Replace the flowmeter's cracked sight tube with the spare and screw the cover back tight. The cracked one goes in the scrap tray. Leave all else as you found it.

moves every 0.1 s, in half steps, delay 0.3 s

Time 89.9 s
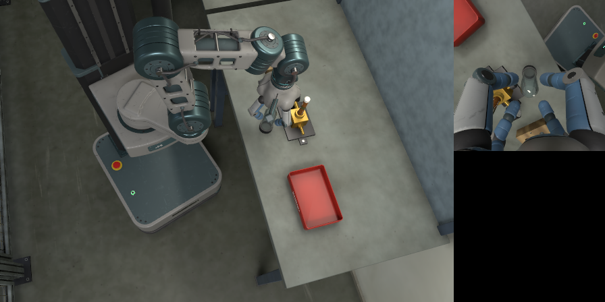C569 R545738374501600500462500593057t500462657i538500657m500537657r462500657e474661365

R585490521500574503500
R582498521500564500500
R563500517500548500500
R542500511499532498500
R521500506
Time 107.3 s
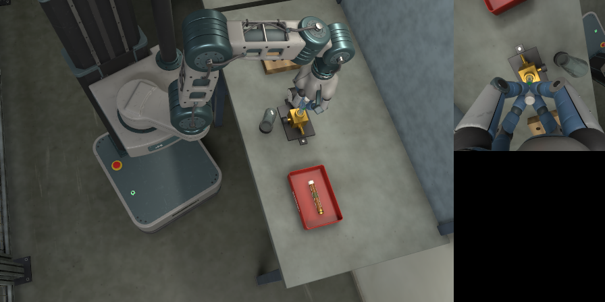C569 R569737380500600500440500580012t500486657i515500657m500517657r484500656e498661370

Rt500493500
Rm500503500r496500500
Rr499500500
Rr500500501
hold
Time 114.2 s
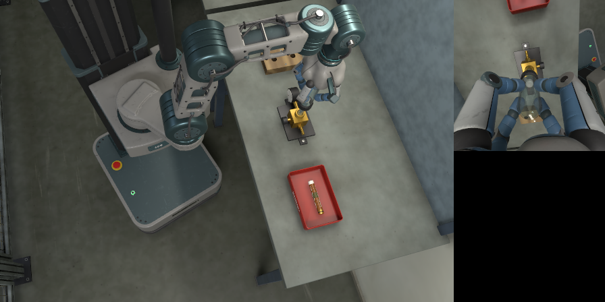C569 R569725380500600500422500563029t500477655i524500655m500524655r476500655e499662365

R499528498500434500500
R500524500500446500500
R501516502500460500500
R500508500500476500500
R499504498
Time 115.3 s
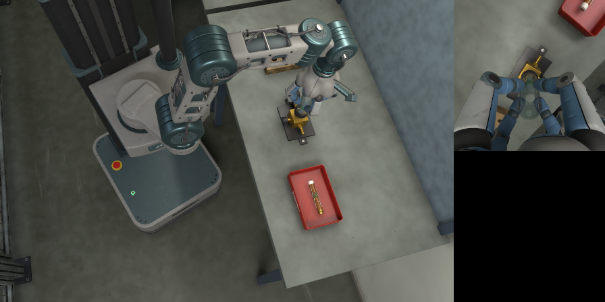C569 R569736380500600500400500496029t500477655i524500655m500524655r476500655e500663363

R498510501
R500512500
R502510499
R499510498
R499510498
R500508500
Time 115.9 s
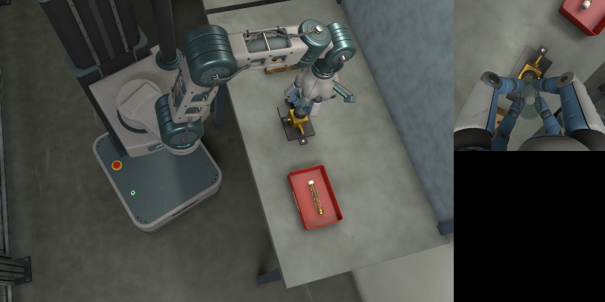C569 R569738380499600500400499496029t500476655i524500655m500524655r476500655e500663363

R500500500
hold
R500500500
hold
hold
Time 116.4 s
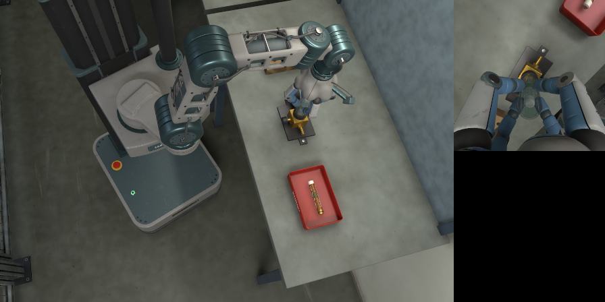C569 R569739380500600500400500497029t500476655i524500655m500524655r476500655e500663362

hold
R500500500500526500500
R500500500500558500500
R500500500499586498500
R500500500499602498500
R500500500500610500500
R502502499500612500500
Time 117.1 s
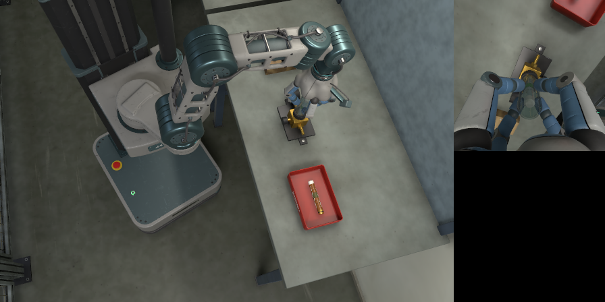C569 R569739380500600500401500517029t500476655i524500655m500524655r476500655e500663363

R500502500500614500500
R500502500500614500500
R502502499500612500500
R502502499500612500500
R502502499500614500500
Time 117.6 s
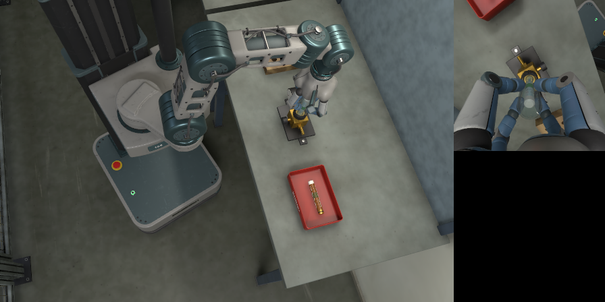C569 R569739380500600500462500592029t500476655i524500655m500524655r476500655e499662364

R502502499500614500500
R502502499500614500500
R502502499501612502500
R502502499501612502500
R502502499500612500500
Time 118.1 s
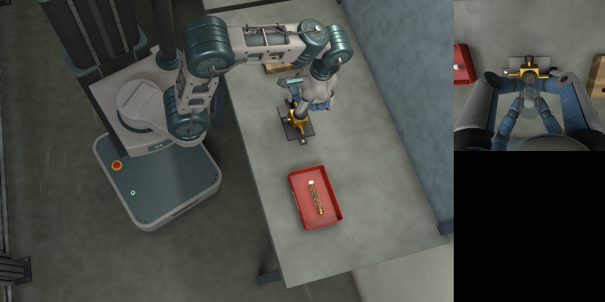C569 R569739380500600500562500579029t500476655i524500655m500524655r476500655e499661367

R502502499500614500500
R502502499500614500500
R502502499500614500500r533500478
R502502499500612500500
R502502499500612500500
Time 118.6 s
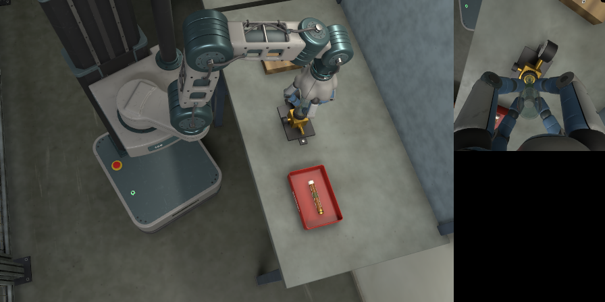C569 R569739380500600500599500485029t500476655i524500655m500524655r476500655e499661371

R502502499500614500500
R502502499499614498500
R502502499499612498500
R502502499500612500500
R502502499500612500500
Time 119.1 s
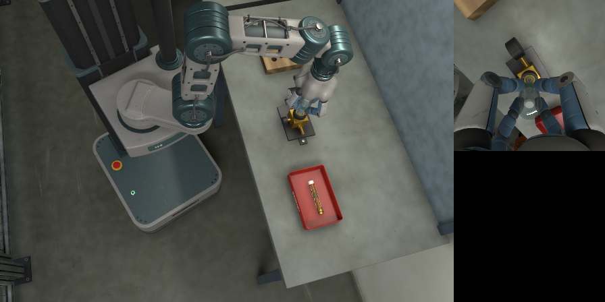C569 R569739380500600500536500407029t500476655i524500655m500524655r476500655e499661375

R502502499500614500500
R502502499500614500500
R502502499500612500500
R500502500499606498500
R500502500499580498500
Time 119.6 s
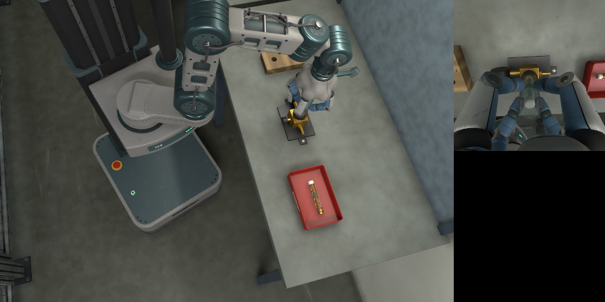C569 R569740380500600500436500423029t500476655i524500655m500524655r476500655e498661381

R500502500498550501500e503500519
R502502499498534501500e509502540
R502502499500530500500e511504562
R500500500500520500500e507504550
hold
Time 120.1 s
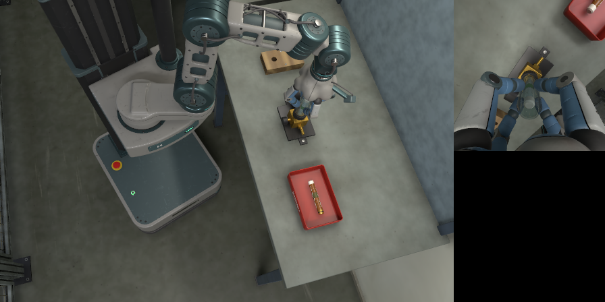C569 R569740380500600500400500493029t500476655i524500655m500524655r476500655e498661386

hold
hold
Rt500510495i480500489m500481490r522500488
Rt500502500i496500499m500497499r504500499
Rt500498500i502500500m500502500r498500500
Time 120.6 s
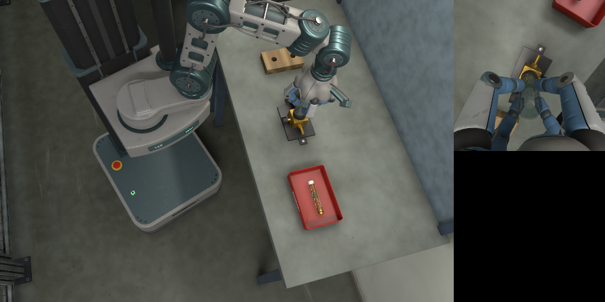C569 R569740380500600500400500508029t500476655i524500655m500524655r476500655e500661395

Rt500496500i503500500m500503500r496500500
Rt500494500i507500500m500506500r494500500
R500502500t500492501i509500501m500508501r492500501
Rt500493501
Rt500496501m500504501r495500501
R499500498500492500500t500498501m500502501r497500501
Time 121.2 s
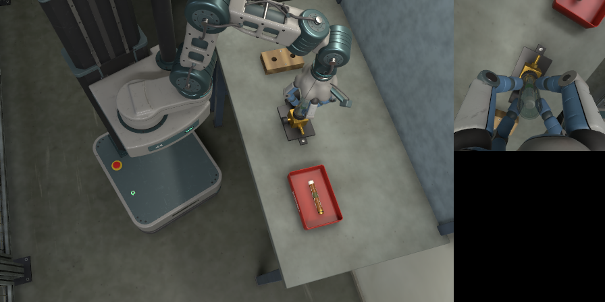C569 R569740380500600500400500508040t500471655i529500656m500529656r471500656e500661395

R499500498500470500500t500499501
R500500500500442500500
R500500500500414500500
R500500500500394500500
R500498500500388500500
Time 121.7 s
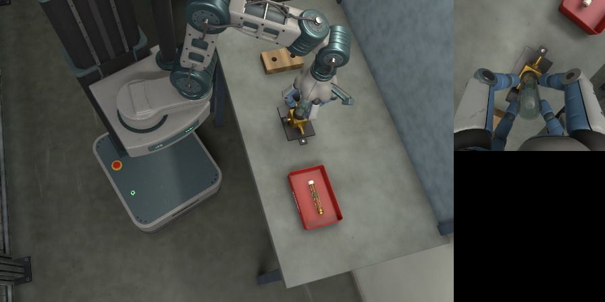C569 R569740380500600500400500493052t500465657i535500657m500535657r465500657e500661395

R500498500500386500500
R500500500501386502500
R499500498501386502500
R499500498502386499500
R500500500502386499500
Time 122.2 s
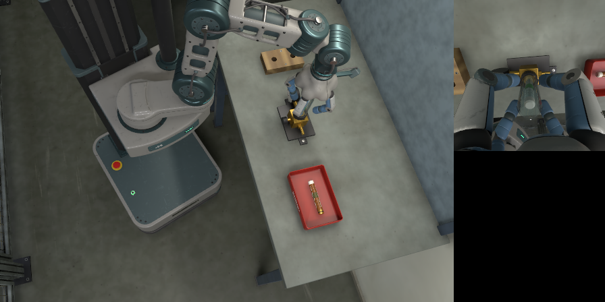C569 R569740380500600499452499412052t500465657i535500657m500535657r465500657e499661390

R500500500500386500500
R502500499498386501500
R499500498501386502500
R499500498501386502500
R500500500500386500500
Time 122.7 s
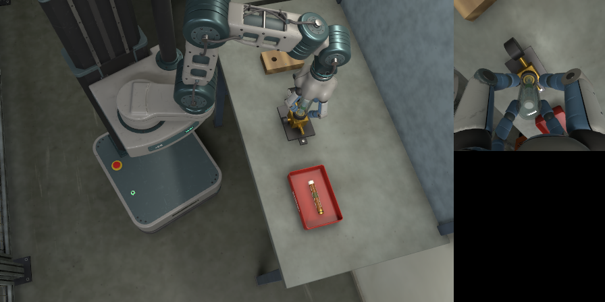C569 R569740380500600500554499416052t500465657i535500657m500535657r465500657e498661385

R501500502500386500500
R500500500500388500500e501500486
R499500498500388500500
R500498500500386500500
R500498500500386500500
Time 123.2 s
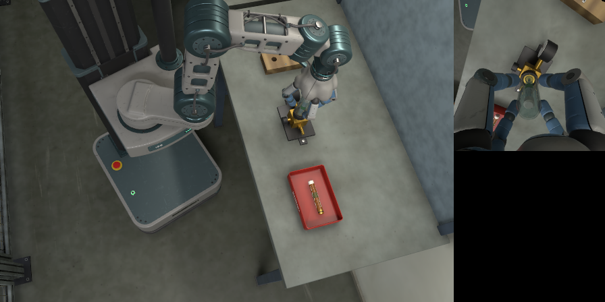C569 R569740380500600500600500507052t500465657i535500657m500535657r465500657e498661378

R500500500500386500500
R500500500500386500500
R500500500500386500500
R500500500500386500500
R499500498500386500500
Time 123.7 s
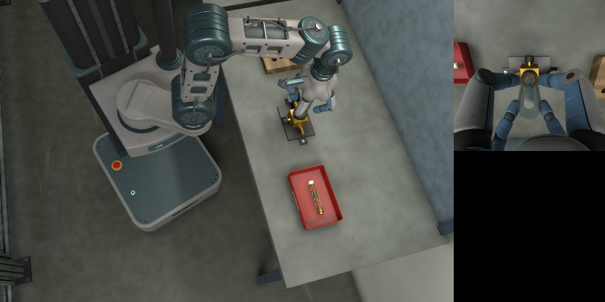C569 R569740380500600500542500591052t500465657i535500657m500535657r465500657e498661374

R499500498500386500500
R500500500500386500500
R500500500500386500500
R500498500500386500500
R500500500500396500500t500501500i499500500m500498500r502500500
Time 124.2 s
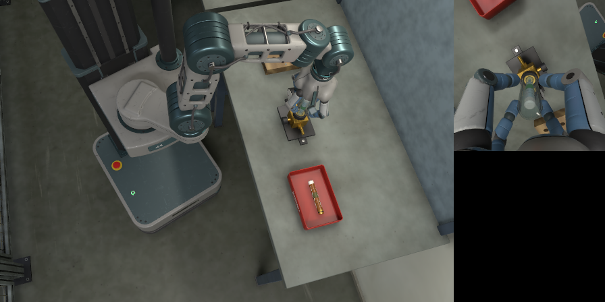C569 R569740380500600500441500581052t500465657i535500657m500535657r465500657e499661369

R500500500500418500500t500505499i493500498m500492498r508500498
R500500500502444499500t500507500i493500500m500493500r507500500
R498500501502474499500t500511501i490500501m500489501r511500501
R499500498500494500500t500510501i491500501m500491501r509500501
Rt500502499i497500499m500497499r503500499
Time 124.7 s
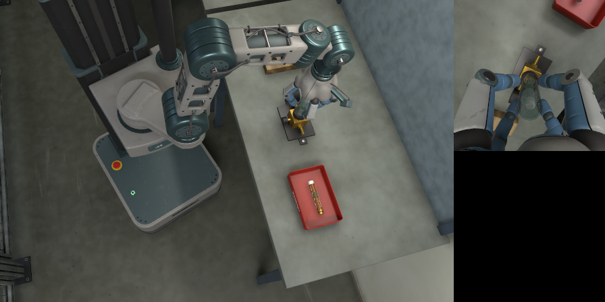C569 R569740380500600500400500503045t500467657i532500656m500531656r469500656e500662366

Rt500509494i486500492m500484491r516500491
Rt500518489i473500483m500471482r529500482
Rt500522488i467500480m500465478r534500478
Rt500517492i474500486m500471484r528500484
Rt500513494i479500489m500476487r523500488
